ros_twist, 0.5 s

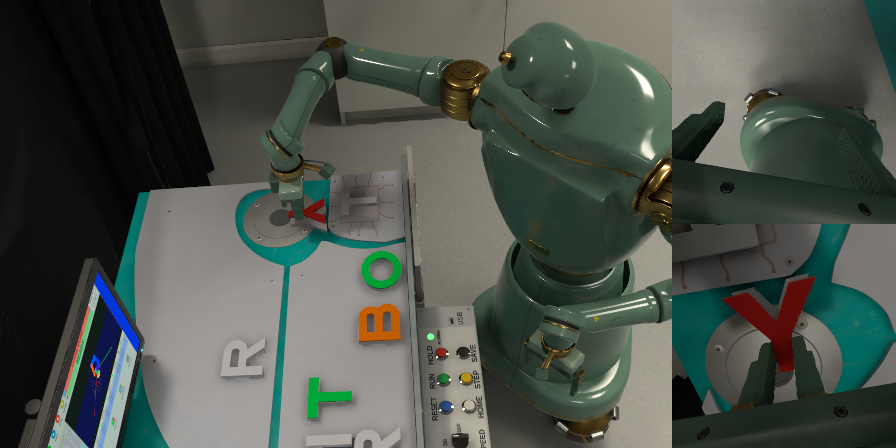R 477 -422 850, -1 0 -100, 67 74 -1, 18. L 282 146 537, 0 0 -100, 0 -100 0, 110. Camera 1076 525 2056, -39 -53 -75, -71 69 -12

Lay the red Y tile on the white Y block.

right_twist: {linear: {x: -0.001, y: 0.002, z: -0.038}, angular: {x: 0.00, y: 0.00, z: 0.00}}
right_gripper: {position: 0.000}
left_twist: {linear: {x: 0.000, y: 0.000, z: 0.000}, angular: {x: 0.00, y: 0.00, z: 0.00}}
left_gripper: {position: 0.110}
